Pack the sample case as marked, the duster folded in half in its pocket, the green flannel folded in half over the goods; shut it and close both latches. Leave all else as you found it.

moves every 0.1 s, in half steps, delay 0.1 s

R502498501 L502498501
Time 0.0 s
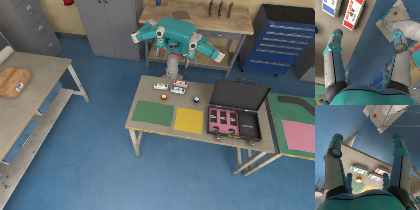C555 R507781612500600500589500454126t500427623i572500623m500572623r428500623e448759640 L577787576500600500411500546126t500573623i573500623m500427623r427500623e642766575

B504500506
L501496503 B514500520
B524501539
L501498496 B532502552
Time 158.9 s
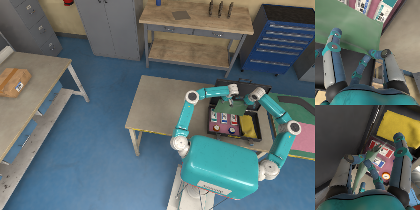C555 R673784454508594533447532422000t500487623i575500622m500496617r424500622e711753381 L632784464508594534447532422000t500513622i575500622m500502618r425500622e557742432

R488544499 L488550499
R491548474 L490552479
R491550457 L489550466500498500500
R488550450 L488548458
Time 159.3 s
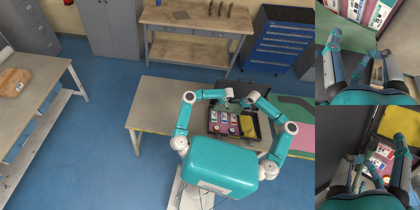C555 R671795451508594533447532422000t500487623i575500622m500496617r424500622e714759380 L630796461508594534447533422000t500513622i575500622m500502618r425500622e554747435

R487550448 L488548450
R487550445 L487550448
R488550443 L492548448
R490550444 L492546451
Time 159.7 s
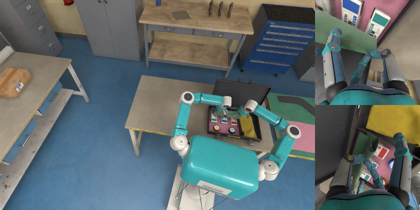C555 R668806439508594534447532422000t500487623i575500622m500496617r424500622e719765375 L628808450508594534447533422000t500513622i575500622m500502618r425500622e552750436

R490544447 L490542452
R490540447 L488538450
R489538449 L488536450
R490538447e513514485 L487534448
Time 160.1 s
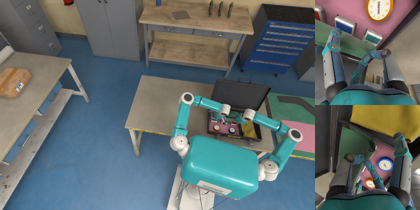C555 R666815429508594534447532422000t500487623i575500622m500496617r424500622e723769372 L626816441508594534447533422000t500513622i575500622m500502618r425500622e552753437

R490536447 L487534448
R489534449 L487534452
R492528456 L488528458
R495518465 L490518464
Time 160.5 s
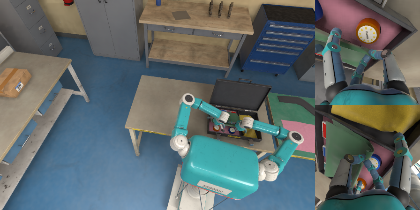C555 R664824418508594534447532422000t500487623i575500622m500496617r424500622e725772369 L623824430508594534447533422000t500513622i575500622m500502618r425500622e553756437

R495512472 L493512468
R495512475 L494510474
R497506486 L494506484
R499500494 L496500495
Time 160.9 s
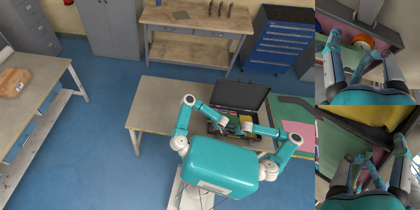C555 R663827413508594534447533422000t500487623i575500622m500496617r424500622e726775368 L622828424508594534447533422000t500513622i575500622m500502618r425500622e555759437

hold
R499498497499500502500
R499498497
hold
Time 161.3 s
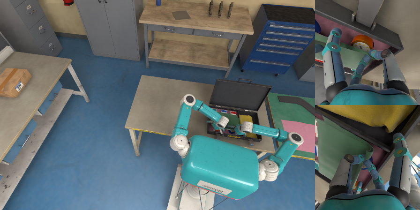C555 R663827413508594533448532421000t500487623i575500622m500496617r424500622e726775368 L622828424508594534447532422000t500513622i575500622m500502618r425500622e555759437

hold
hold
hold
Rm500475475 Lt500474481m500528472
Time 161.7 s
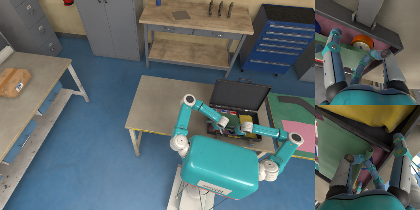C555 R663827413507594533448532421000t500487623i575500622m500496617r424500622e726775368 L622827424508594534447532422000t500513622i575500622m500502618r425500622e555759437

Rt500520486i504500498m500484485r495500497 Lt500481487i506500497m500519483r494500497
Rt500506496i508500496m500505500r486500492 Lt500495496i514500492m500497498r486500492
Rt500495500i516500491m500522506r485500491 Lt500506500m500480504r483500490
Rt500492501i521500487m500525507r487500491 Lt500508501i515500490m500477505r485500490
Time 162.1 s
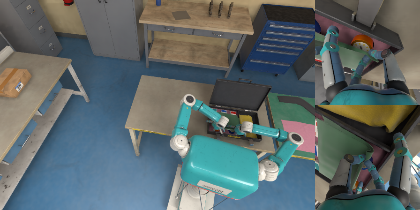C555 R663827413507594533448532421000t500488622i576500622m500501618r414500616e726775368 L622828424507594534447532422001t500512621i585500617m500497618r414500616e555759437

Rt500490502i522500485m500524506r491500493 Lt500510502i511500492m500478505r490500492
Rt500495501i522500483m500511502r493500494 Lt500505501m500490502
Rt500499500i522500482m500503500 Lt500501501
Lt500499500m500501500
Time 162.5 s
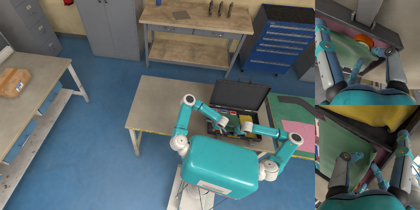C555 R663827414507594534448532421027t500479623i583500618m500519623r405500609e727775367 L622828424507594534447532422029t500521623i596500609m500478623r405500609e555759437

Ri522500481 Lr499500500
R501494488498504499500m500502501 L499492497r500500501
R500478490i522500481 L499476497r500500501
R501456491i522500478m500501501 L499456497
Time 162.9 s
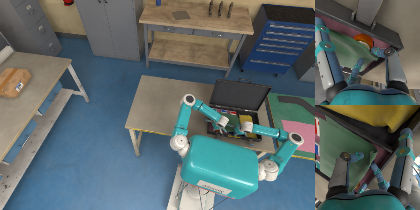C555 R663826413507594534448532421028t500479623i593500611m500521623r404500608e727774367 L622826424507594533447532421027t500520623i596500609m500480623r403500608e555757437

R499438497i511500488 L498440499
R500432507500504500500i497500503m500499500 L492436504501498498500r499500499
R504428527509506501500i494500506 L460446519503490495500
R504424547515510503500i496500505 L426460530507484490500
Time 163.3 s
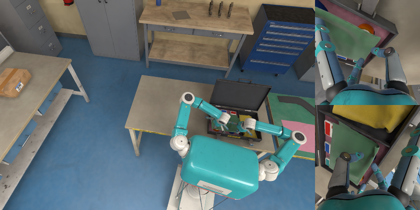C555 R664812415507593536445534423028t500479623i599500606m500521624r404500608e726766368 L618814426508593535450534420027t500520623i596500609m500480623r405500610e549750437

R504422561517512504500 L409470537508480488500
R509424569518512505500 L408476542508480488500
R512424574518512505500i499500501 L410480543508480488500
R511424576518510502500i499500501 L409480544507480490500
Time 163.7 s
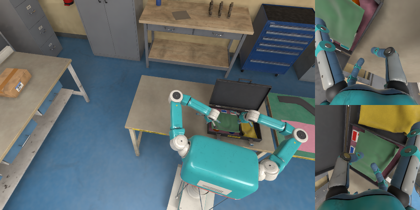C555 R665798428508589546438540432028t500479623i597500607m500520624r404500608e725761370 L601809434511590541464542417027t500520623i596500609m500480623r405500610e532748438

R512424574518510502500 L409482544507480490500
R516426572517510504500 L417484540508482491500
R515420573517510504500 L438486530506486495500
R511416573517510504500 L459488521503492495500e453492477
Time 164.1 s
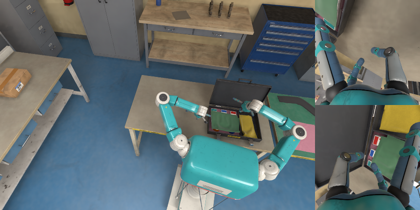C555 R669779448509582556431546444028t500479623i596500608m500520624r404500608e719754374 L581806444511587548480549415027t500520623i596500609m500480623r405500610e505748432

R510418574517512504500 L479492510
R510420574518512502500
R510422574519510504500
R514426572519510504500
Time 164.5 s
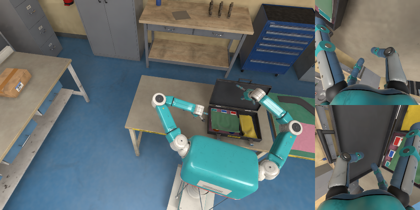C555 R671762465512575565426550456028t500479623i596500608m500520624r404500608e710748380 L578805446511587549482550415027t500520623i596500609m500480623r405500610e502747430

R516430569519512504500
R515436563519512504500
R512450547512508503500
R507464529 L499496497
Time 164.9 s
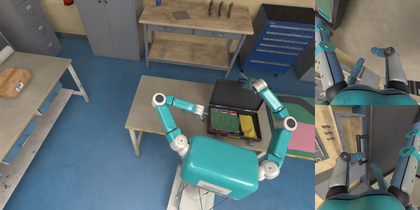C555 R674749479515568572421552468028t500479623i596500608m500520624r404500608e701744384 L578805446511587549482550415027t500520623i596500609m500480623r405500610e502747430

R504480512503500499500
R501492503
hold
hold
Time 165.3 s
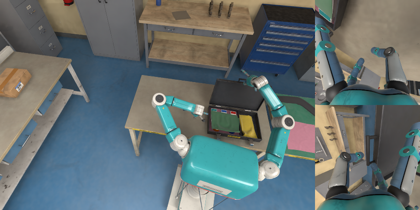C555 R675747481515567573421553468028t500479623i596500608m500520624r404500608e698743385 L578805445511587549482550415027t500520623i596500609m500480623r405500610e502747430

Lt500501500
Lt500508503i497500502m500493503r502500501
Lt500524505i490500507m500476505r509500506
Lt500541503i482500512m500459503r517500511
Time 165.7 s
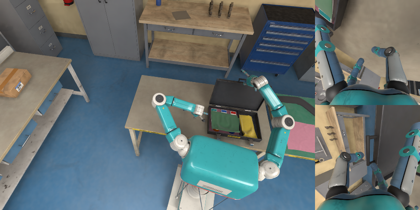C555 R675747481515567573421553468028t500479623i596500608m500520624r404500608e699743385 L578805445511587549482550415042t500528626i593500611m500473626r409500613e502747430

Lt500541498i481500512m500455498r518500510
Lt500528496i485500508m500467495r512500506
Lt500516495r505500501
Lt500507498r500500499
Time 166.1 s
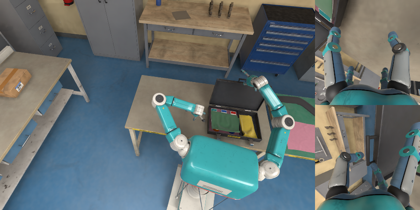C555 R675747481515567573421553468028t500479623i596500608m500520624r404500608e699743385 L578805445511587549482550415126t500569624i574500623m500430624r430500625e502747430

R499496497 Lr498500498
Lr497500497
hold
Rt500493503i497500503m500507502r503500503
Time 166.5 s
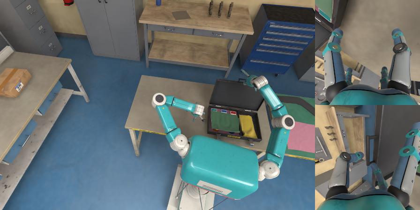C555 R675747481515567573421553468028t500479623i596500608m500520624r404500608e699743385 L578805445511587549482550415126t500573623i573500623m500428623r430500625e502747430

Rt500476505i489500508m500524504r511500508 Lr497500498
Rt500459502i482500512m500542502r519500512
Rt500458498i480500512m500545498r521500512
Ri485500508m500533495r515500508
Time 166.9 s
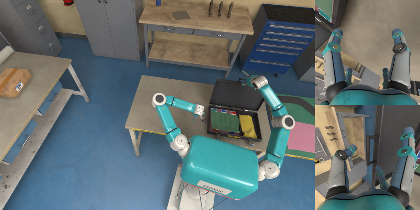C555 R675747481515567573421553468099t500443627i581500619m500555628r419500619e699743385 L578805445511587549482550415126t500573623i573500623m500428623r427500623e502747430

Rt500484496
hold
Rm500503499
R501498498t500504500i495500500m500496500r505500500
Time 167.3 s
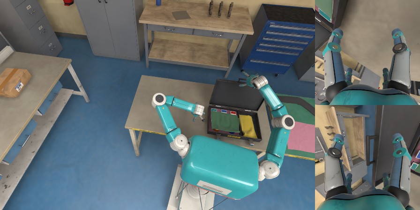C555 R675747481515567573421553468126t500427623i573500623m500572623r427500623e699743385 L578805445511587549482550415126t500573623i573500623m500428623r427500623e502747430

R502502504t500513500i488500500m500488500r513500500
R503508509t500512500i488500500m500488500
R502510511t500510500i489500500m500489500r512500500
R502508511t500506500i489500500m500489500r512500500
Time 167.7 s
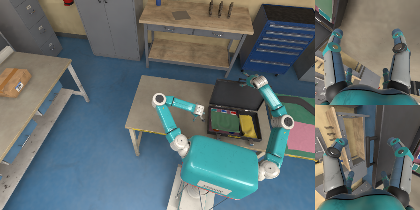C555 R675749482515567573421553468108t500439624i561500624m500561623r439500623e698743385 L578805445511587549482550415126t500573623i573500623m500428623r427500623e502747430

R501508513t500505500i489500500m500489500r512500500
R501510513t500505500i489500500m500489500r512500500
R501510513t500506500i489500500m500489500r512500500
R502510511t500507500i489500500m500489500r512500500
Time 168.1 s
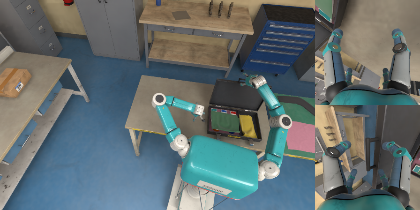C555 R676752486515567573421553468087t500447624i548500624m500547624r454500623e696745387 L578805445511587549482550415126t500573623i573500623m500428623r427500623e502747430

R501512513t500508500i488500500m500488500r512500500
R501514516t500509500i488500500m500488500r512500500
R503516517t500509500i488500500m500488500r512500500
R504514515t500509500i488500500m500488500r507500500
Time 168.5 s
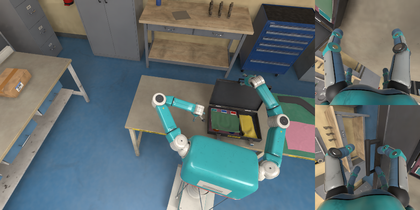C555 R676756490515567573421553468064t500457624i534500624m500534624r468500623e694747389 L578805445511587549482550415126t500573623i573500623m500428623r427500623e502747430

R503508509t500512500i494500500m500494500r505500500
Rt500513500i495500500m500495500r504500500
Rt500504499i494500499m500494499r505500499
Rt500512496i481500493m500481493r519500493
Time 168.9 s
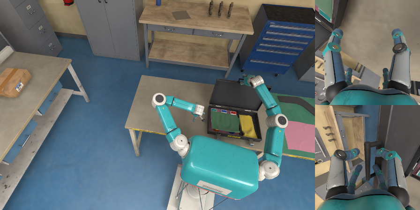C555 R677757491515567573421553468043t500470624i526500623m500526623r473500623e693748389 L578805445511587549482550415126t500573623i573500623m500428623r427500623e502747430

Rt500517492i471500486m500471486r529500487
Rt500524489i466500479m500466479r534500480
Rt500497503i509500505m500509505r491500505
Rt500498506
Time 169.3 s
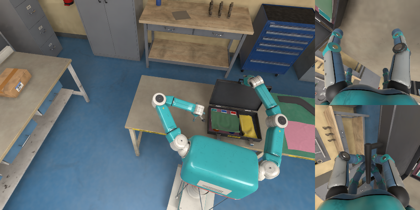C555 R677758491515567573421553468006t500488616i507500616m500507616r494500616e693748389 L578805446511587549482550415126t500573623i573500623m500428623r427500623e502747430

Rt500496506i507500505m500507505r492500506
Rt500509496i485500492m500485492r515500492
Rt500501501i499500501m500499501r501500501
Rt500502501i500500502m500500502r500500502
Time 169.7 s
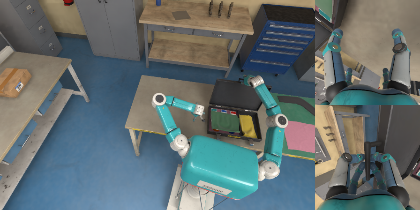C555 R677757491515567573421553468009t500487620i509500619m500509619r491500619e693748389 L578805446511587549482550415126t500573623i573500623m500428623r427500623e502747430

Rt500499503i508500504m500509504r491500504
Rt500501500i498500500m500499500r501500500
Rt500512493i481500489m500481489r519500489
Rt500501501i499500501m500498501r502500501
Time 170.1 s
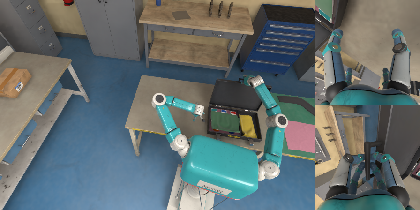C555 R677757491515567573421553468010t500488621i510500621m500511621r489500621e693748389 L578805445511587549482550415126t500573623i573500623m500428623r427500623e502747430

Rt500505498i494500497m500494497r505500497
Rt500507497i490500494m500490494r508500495
Rt500509495i487500492r511500493
Rt500505498i492500496m500493496r506500497
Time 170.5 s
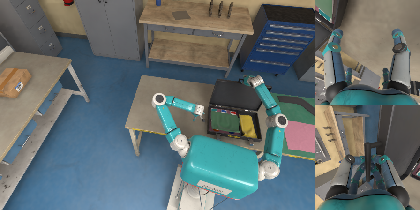C555 R677757491515567573421553468001t500492620i507500620m500507619r494500619e693748389 L578805445511587549482550415126t500573623i573500623m500428623r427500623e502747430

R497492493t500503499i495500498m500496498r503500499
R494490474497500501500t500501500i497500499m500498499r501500500e518488488
R488488453494500501500i498500500m500499500r499500501e532488481
R481488429492500502500t500500501i499500500m500501501r498500501
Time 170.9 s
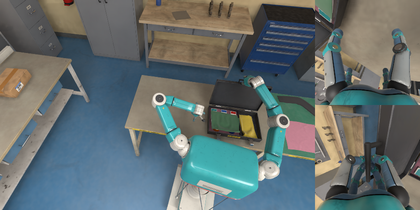C555 R676756486515568572421552467003t500491621i508500621m500508620r493500620e697746387 L578805446511587549482550415126t500573623i573500623m500428623r427500623e502746430

R476490408489500502500t500499500i501500500m500501501r498500501
R476498397488500504500t500499501i501500501m500501501r498500502
R479502393487500505500m500501501
R480510394485500504500t500497501i505500502m500504502r496500502
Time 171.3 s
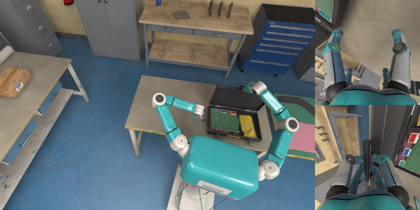C555 R671756465513574566420547463006t500490622i509500622m500510622r490500622e708745380 L578805445511587549482550415126t500573623i573500623m500428623r427500623e502746430

R477518395484500501500t500496501
R478524398486500503500t500497501r497500501e535500470
R480530402486500503500t500499500e532500471
R481536407485500504500
